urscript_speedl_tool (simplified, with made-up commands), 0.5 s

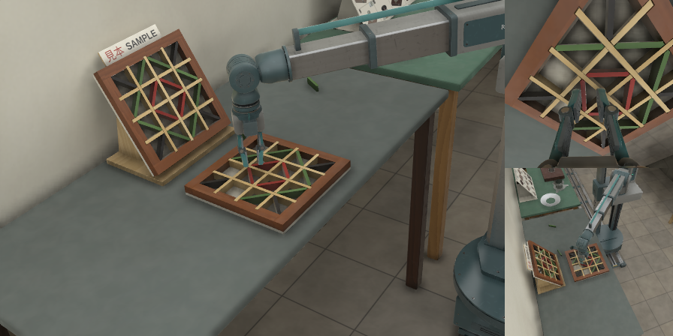R -77 845 1300, 0 100 0, 99 0 14, 24. Camera 910, -5 56 83, 100 9 0

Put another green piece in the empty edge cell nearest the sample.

speedl(in_tool([0.237, 0.134, -0.002, 0.01, 0.01, -0.12]), a=5)
rq_move(192)
